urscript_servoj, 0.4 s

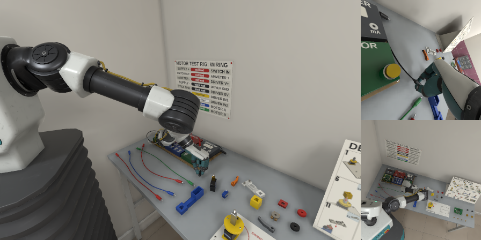R joints -44 62 102 33 -87 130, 103 -584 36, -24 10 -97, -40 -91 0, 0, tips 16 35 124, 16 55 126, 6 44 67, -10 42 60, -21 41 54. Torso joints 452. Base. Camera -504 -409 580, 90 -15 -41, -20 -98 -7
servoj([-0.7694, 1.0879, 1.7768, 0.5679, -1.5206, 2.2659])
rq_move(255)
set_thumb([0.016, 0.035, 0.124])
set_index([0.016, 0.055, 0.126])
set_middle([0.006, 0.044, 0.067])
set_ring([-0.010, 0.042, 0.060])
set_little([-0.021, 0.041, 0.054])
set_torso([0.452])
set_base([0.000, 0.000, 0.0000])

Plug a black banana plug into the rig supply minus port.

servoj([-0.6122, 1.0157, 1.6552, 0.5066, -1.5462, 2.1009])
set_thumb([0.016, 0.041, 0.123])
set_index([0.017, 0.049, 0.124])
set_middle([0.006, 0.044, 0.068])
set_ring([-0.010, 0.042, 0.059])
set_base([-0.011, 0.024, -0.0197])
